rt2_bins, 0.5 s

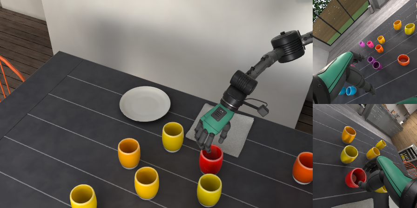R 605 -546 895, -1 0 -100, 90 -44 -1, 40, tips 15 19 124, 21 74 126, 4 74 125, -12 75 122, -28 77 109. L 424 -80 1160, 0 0 -100, -100 0 0, 96, tips 15 12 123, 21 -106 124, 4 -106 125, -13 -107 122, -28 -104 102. Camera 1415 -343 1858, -64 -32 -69, -45 89 0

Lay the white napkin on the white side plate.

0 88 109 152 128 127 61 147 128 128 128 128 128 128 128 128 128 128 128 128 128 128 128 128 128 128 128 128 128 0 128 128 128 128 128 128 128 128 128 128 128 128 128 128 128
